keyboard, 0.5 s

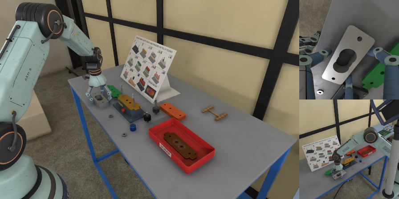R -294 550 906, 1 100 1, 83 -1 56, 88, tips 0 -52 147, 45 26 147, -45 26 147. Base. Camera 568, -2 53 85, 100 4 0

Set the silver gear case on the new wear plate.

> f1 x25 thumb 0 8 0 index -13 -7 0 middle 13 -7 0
